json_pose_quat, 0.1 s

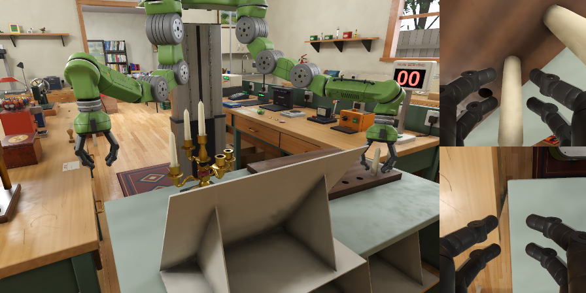R 372 -508 1030, 0 0 -100, 0 100 0, 29, tips 18 -23 147, 18 22 147, -18 22 147, -18 -22 147. L 651 348 932, 13 -20 -97, 83 55 0, 33, tips 19 25 147, 18 -25 146, -18 -25 146, -18 25 147. Base. Camera 1176 -513 1321, -85 42 -33, 45 89 -2
{"right": {"position": [0.372, -0.508, 1.030], "rotation": [0.001, 0.000, -1.000, 0.000], "gripper": 0.029, "thumb": [0.018, -0.023, 0.147], "index": [0.018, 0.022, 0.147], "middle": [-0.018, 0.022, 0.147], "ring": [-0.018, -0.022, 0.147]}, "left": {"position": [0.651, 0.348, 0.932], "rotation": [0.105, 0.470, 0.874, -0.059], "gripper": 0.033, "thumb": [0.019, 0.025, 0.147], "index": [0.018, -0.025, 0.146], "middle": [-0.018, -0.025, 0.146], "ring": [-0.018, 0.025, 0.147]}, "base": [0.000, 0.000, 0.000]}

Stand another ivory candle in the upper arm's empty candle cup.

{"right": {"gripper": 0.030, "thumb": [0.018, -0.023, 0.146], "index": [0.018, 0.023, 0.147], "middle": [-0.018, 0.023, 0.147], "ring": [-0.018, -0.023, 0.147]}, "left": {"position": [0.650, 0.348, 0.932], "rotation": [0.106, 0.470, 0.874, -0.058], "gripper": 0.031, "thumb": [0.019, 0.022, 0.147], "index": [0.018, -0.022, 0.146], "middle": [-0.018, -0.022, 0.146], "ring": [-0.018, 0.022, 0.147]}}
